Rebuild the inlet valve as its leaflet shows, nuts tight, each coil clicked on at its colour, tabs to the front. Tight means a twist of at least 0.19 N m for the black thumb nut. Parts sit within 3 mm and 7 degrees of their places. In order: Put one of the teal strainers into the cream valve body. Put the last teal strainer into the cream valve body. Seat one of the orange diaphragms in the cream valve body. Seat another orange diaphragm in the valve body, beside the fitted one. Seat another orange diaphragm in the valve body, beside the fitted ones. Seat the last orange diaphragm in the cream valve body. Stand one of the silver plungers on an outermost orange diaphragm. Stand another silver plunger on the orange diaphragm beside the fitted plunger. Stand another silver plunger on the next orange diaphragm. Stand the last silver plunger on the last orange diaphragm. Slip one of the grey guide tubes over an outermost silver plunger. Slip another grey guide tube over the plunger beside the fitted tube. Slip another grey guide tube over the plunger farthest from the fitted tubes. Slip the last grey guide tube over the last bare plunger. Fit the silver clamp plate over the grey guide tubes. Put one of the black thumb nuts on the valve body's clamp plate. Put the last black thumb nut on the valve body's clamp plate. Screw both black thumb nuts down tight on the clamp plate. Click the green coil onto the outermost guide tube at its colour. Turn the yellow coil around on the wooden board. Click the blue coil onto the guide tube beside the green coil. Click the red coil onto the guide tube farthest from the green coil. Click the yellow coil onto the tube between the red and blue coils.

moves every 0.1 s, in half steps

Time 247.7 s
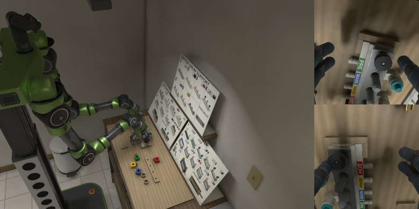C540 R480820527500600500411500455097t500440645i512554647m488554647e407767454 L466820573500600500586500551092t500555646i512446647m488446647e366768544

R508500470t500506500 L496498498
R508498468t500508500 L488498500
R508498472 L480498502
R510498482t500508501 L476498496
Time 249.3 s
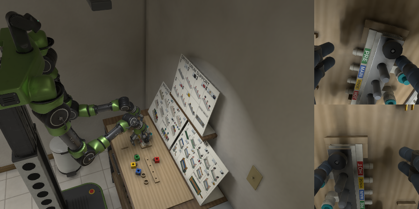C540 R480820527500600500411500455096t500441645i512554647m488554647e407767455 L467820568500600500586500551090t500553646i512446647m488446647e367768543

R506500470t500505501 L490498532
R506500468t500506501 L478498526
R508500470t500508501 L472498516
R512500480 L472496500
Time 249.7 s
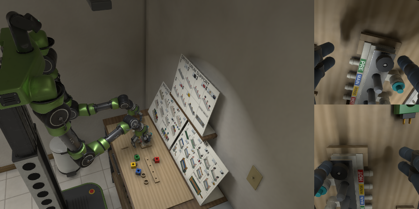C540 R482820523500600500411500455095t500442645i512554647m488554647e406767452 L465820573500600500586500551092t500555646i512446647m488446647e365768544

R516500494t500507501 L476498486
R516498514t500501500 L488498478
R514498526t500498500 L500500476
R502498534 L508500474t500496500
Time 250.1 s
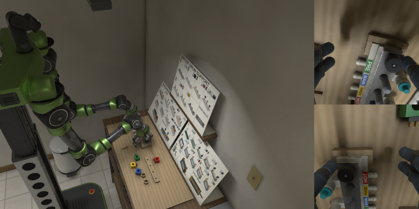C540 R484820524500600500410500455090t500447646i512554647m488554647e408766454 L462820571500600500586500551097t500560645i512446647m488446647e363768543

R492498534t500498500 L510500472t500494500
R480498526 L510498470t500493501
R476498516 L510498472t500492501
R472498500 L512498482
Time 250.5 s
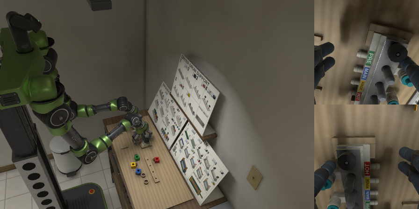C540 R482820529500600500410500455092t500445646i512554647m488554647e409766457 L465820566500600500586500551093t500556646i512446647m488446647e364768542

R476500486 L516498498t500495500
R486500478 L516498516t500501500
R498502474 L512498528t500503500
R504500470 L500498534
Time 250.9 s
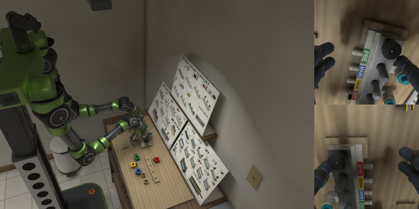C540 R480820528500600500411500455096t500441645i512554647m488554647e407767454 L467820567500600500586500551090t500553646i512446647m488446647e367767543

R508500468t500506500 L488498534
R506500468 L476498526
R506500472t500508501 L470498516
R510500484t500507501 L472498498
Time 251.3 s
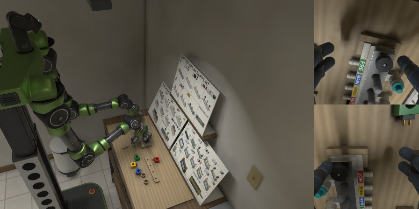C540 R482820522500600500411500455094t500443645i512554647m488554647e406767452 L465820573500600500586500551092t500555646i512446647m488446647e365768544

R516500498t500506501 L476500484
R520498516t500501500 L490500476
R518498528t500498500 L500500474
R506498532t500497500 L508500472
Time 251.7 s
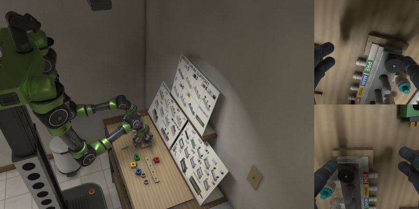C540 R484820523500600500410500455089t500448646i512554647m488554647e408766455 L462820571500600500586500551097t500560645i512446647m488446647e362768543

R492498532 L510498470t500494501
R478498524 L510498470t500493501
R472496516 L510498472t500492501
R472498500 L512500484
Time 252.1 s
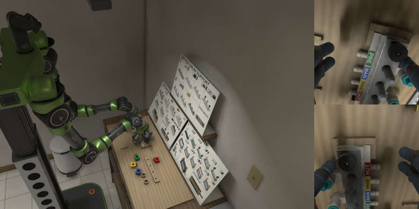C540 R483820529500600500410500455092t500445646i512554647m488554647e409766457 L465820566500600500586500551093t500556646i512446647m488446647e364768542

R476498488 L518500500t500495500
R486500478 L518500516t500501500
R496500476 L512500528t500503500
R504500472 L500498534
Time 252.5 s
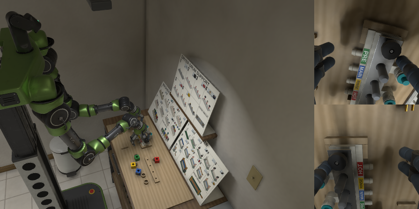C540 R480820527500600500411500455097t500440645i512554647m488554647e407767454 L467820568500600500586500551091t500553646i512446647m488446647e367767543

R506498470t500506501 L488498534
R506500468 L476498526
R506500472t500508501 L470498516
R510498482 L472496500
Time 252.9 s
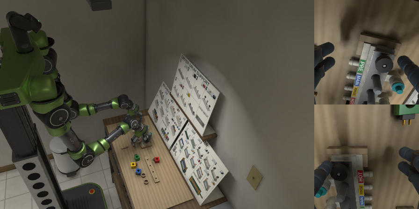C540 R482820522500600500411500455094t500443645i512554647m488554647e406767452 L465820573500600500586500551092t500555646i512446647m488446647e365768544

R516496496t500506500 L476498486
R518498514t500501500 L488500476
R516500526t500498500 L500500474
R504500532t500497500 L508500472
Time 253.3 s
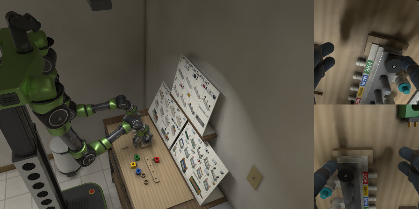C540 R484820524500600500410500455090t500447646i512554647m488554647e408766454 L462820571500600500586500551097t500560645i512446647m488446647e362768543

R494498532 L510498470t500494501
R488498522 L510498470
L508498474t500493501
L512498484t500493500
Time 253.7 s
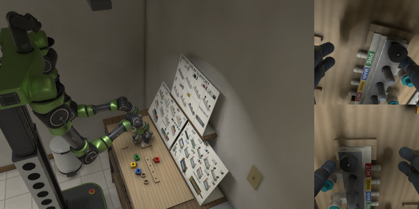C540 R484820529500600500410500455092t500445646i512554647m488554647e409766457 L465820566500600500586500551094t500557646i512446647m488446647e364768542

L516498498t500494500
L518500514t500499500
L512500526t500502500
L500498534t500503500
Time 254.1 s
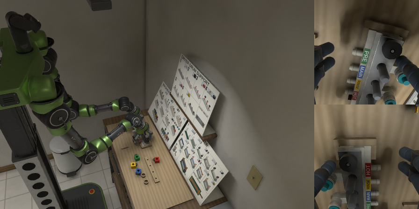C540 R484820529500600500410500455092t500445646i512554647m488554647e409766457 L467820568500600500586500551090t500553646i512446647m488446647e367767543

L490496532
L486498522
Lt500501500
hold
